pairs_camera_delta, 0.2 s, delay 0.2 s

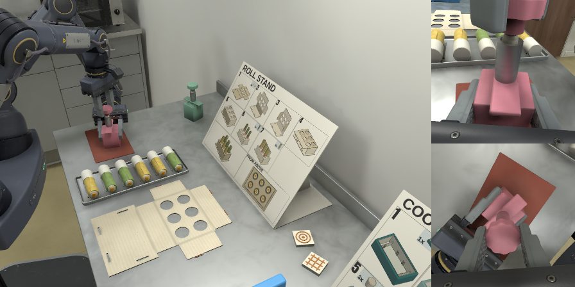R -343 -106 1181, 1 81 58, -49 51 -70, 37. L -341 -25 1227, 18 76 -62, -98 11 -15, 51. Base. Camera 1610, -1 -82 -58

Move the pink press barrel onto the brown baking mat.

R: position x=+0 y=+1 z=+0 rotation rx=+0.2 ry=+41.8 rz=+29.6 grip=-2 | L: position x=+0 y=+0 z=+0 rotation rx=+0.0 ry=+0.0 rz=-0.1 grip=-10 | base forward=+0 left=+0 turn_left=+0.0
